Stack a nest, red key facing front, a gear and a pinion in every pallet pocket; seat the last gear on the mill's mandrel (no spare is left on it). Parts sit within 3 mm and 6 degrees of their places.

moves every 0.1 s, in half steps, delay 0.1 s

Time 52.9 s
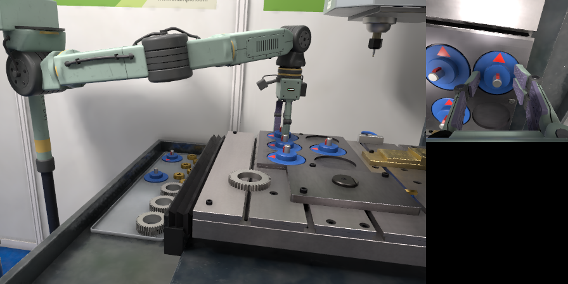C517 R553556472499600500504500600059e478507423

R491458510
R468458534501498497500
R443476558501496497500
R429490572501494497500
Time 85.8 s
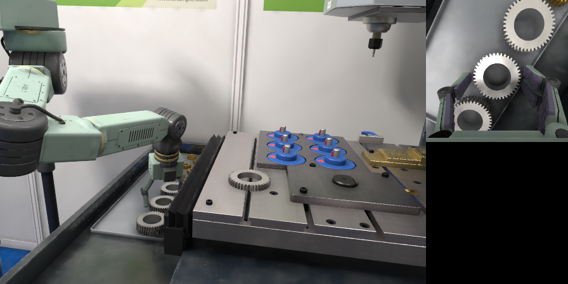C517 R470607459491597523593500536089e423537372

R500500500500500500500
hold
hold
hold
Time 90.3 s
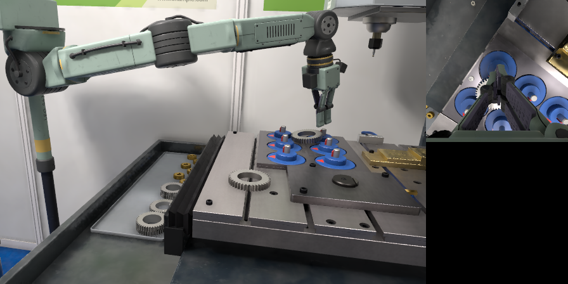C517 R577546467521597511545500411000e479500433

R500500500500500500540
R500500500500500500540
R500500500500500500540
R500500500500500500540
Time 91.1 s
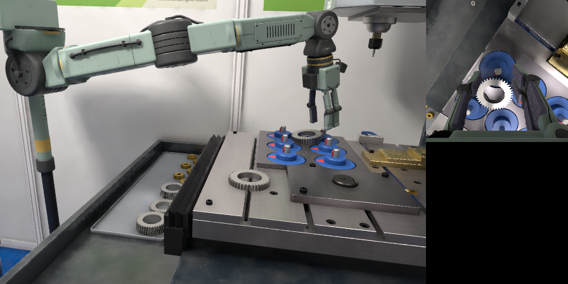C517 R577546467521597511545500411059e479500433

hold
hold
hold
hold
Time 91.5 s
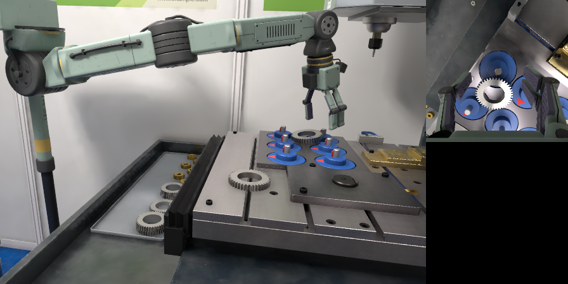C517 R577546467521597511545500411089e479500433

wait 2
R487494494502514493500
R472488489506530487500
R460482485510542481500
R459482488511544479500
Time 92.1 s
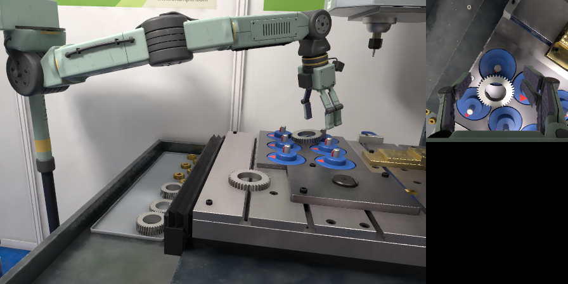C517 R574544465528595510533500405089e473497419

R460486490511536483500
R467488491507522491500
R483492494503510497500
hold
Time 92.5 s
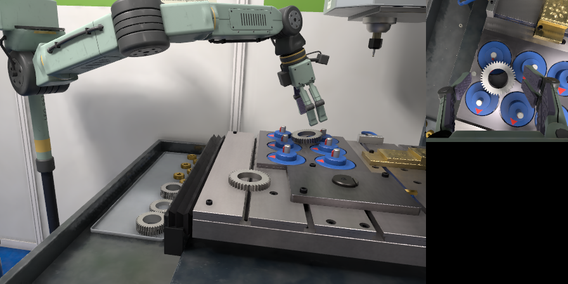C517 R566542463540591507511503401089e466493409

hold
hold
R500518500
R500538500
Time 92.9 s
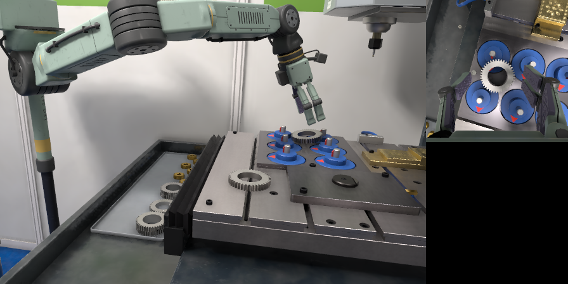C517 R566541463541591507510504401089e466493408

R500550500502500499500
R500548500
R498536501
R499526503
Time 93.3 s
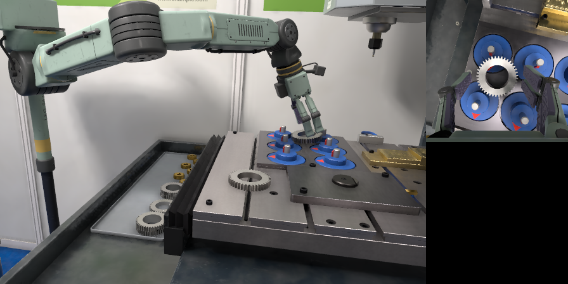C517 R566550463541591508510504401089e466496407

R500514500
R500508500
hold
hold
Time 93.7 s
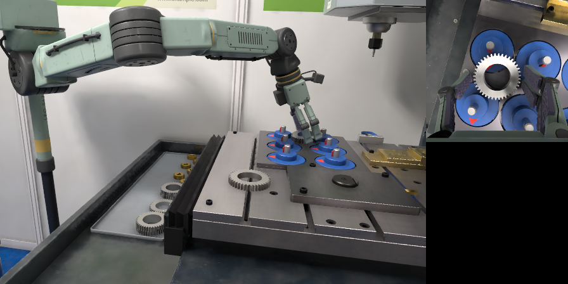C517 R566554463541591508510504401089e467498406

R500500500500500500480
hold
hold
hold
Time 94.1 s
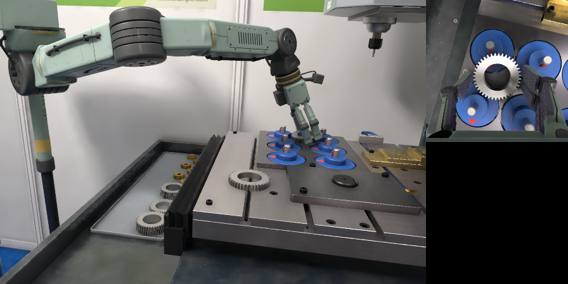C517 R566554463541591508510504401081e467498406

hold
hold
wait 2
R500484500
R503466501498498501500
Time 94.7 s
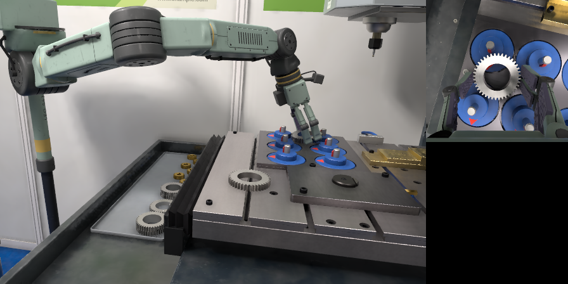C517 R566554463541591508510504401081e467498406

R512452504496488506500
R524450508494474513500
R541470512493464520500
R553494516491460521500
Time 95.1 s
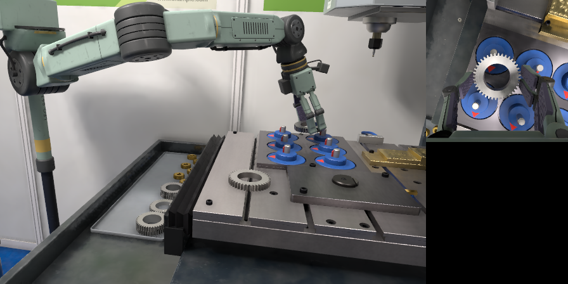C517 R569545464533594510522502403081e472497416

R547506516491470514500
R537506512494482507500
R521502505496494501500
hold
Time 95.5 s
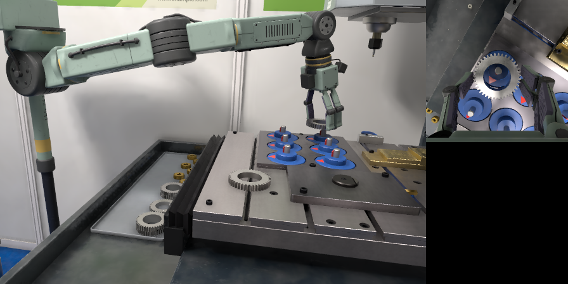C517 R578546467521597511541501409081e480500434

hold
hold
R500512500
R502528499
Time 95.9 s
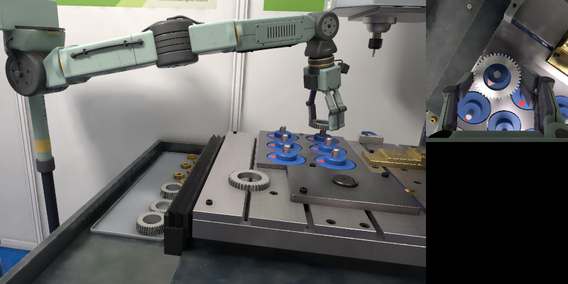C517 R579546467522597510540501408081e480500434

R502534499
R500530500
R498524501
R500520500
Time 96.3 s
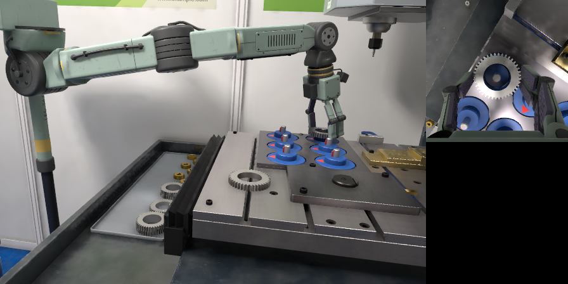C517 R579553467522597510540501408081e480503433

R500512500
hold
hold
R499502498500498500510
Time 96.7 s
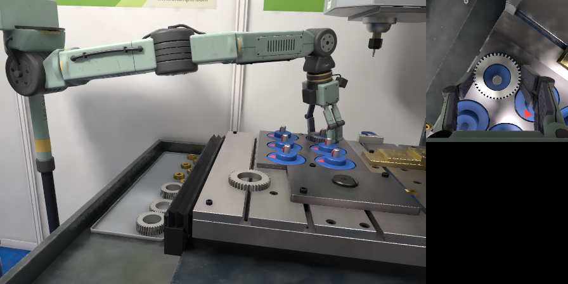C517 R579556467522597510540501408081e480505432

R499502498500498500508
hold
hold
hold
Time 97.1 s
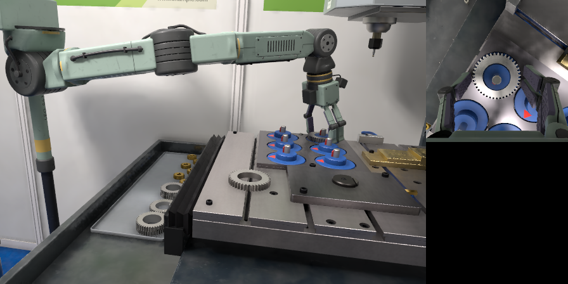C517 R579556467522597510541501409089e480505432

hold
R496478501
R488458502
R456458508500498500500
R421474513500496500500
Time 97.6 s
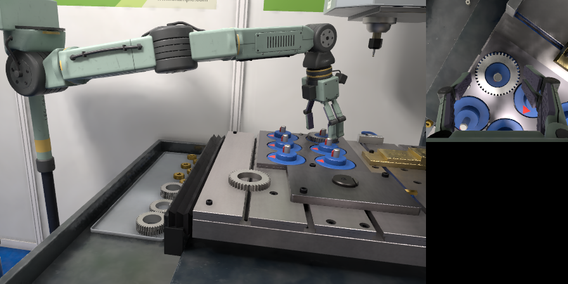C517 R577551467522597510541500409089e478501428

R399488516499492503500
R392496516499490503500
R391502518499488503500
R391500518500486504500
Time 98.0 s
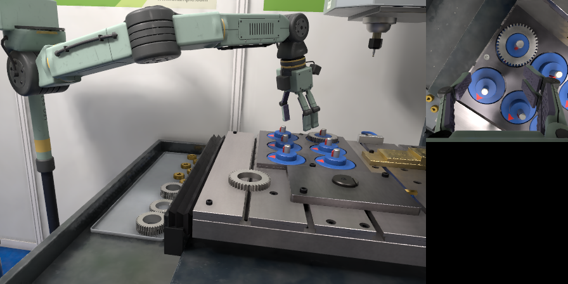C517 R559548470522597510545499411089e471496414

R391500518500486504500
R389502519500486504500
R389502519500486504500
R391504518501488504500
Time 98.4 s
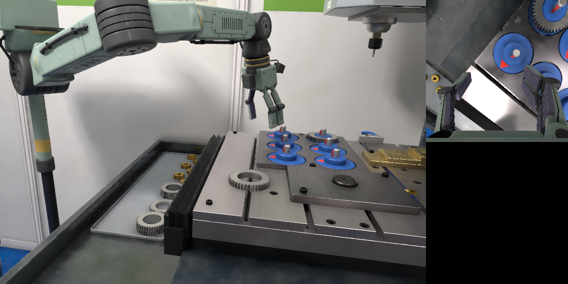C517 R535548474520597511554499416089e461492402

R391506518501488502500
R393508518499486503500
R391512518500486504500
R391516518500486504500
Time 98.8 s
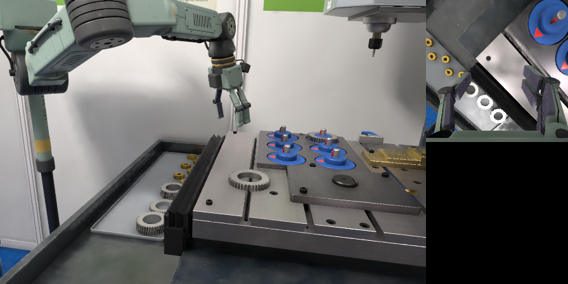C517 R513549477518598513561499421089e452489394

R392522520500486504500
R396532519499486503500
R408548516501486502500
R418568515501486502500
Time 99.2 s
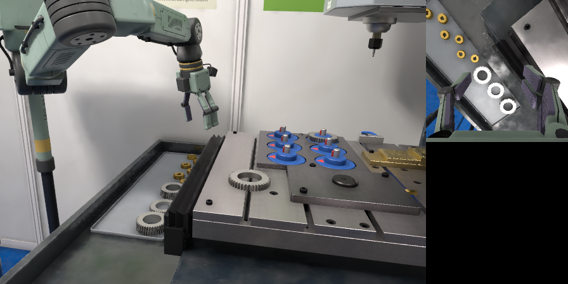C517 R490554481516598513568499427089e447489389

R440584510501488502500
R458596508501488502500e518546497
R471604507501486502500
R481606505499486503500
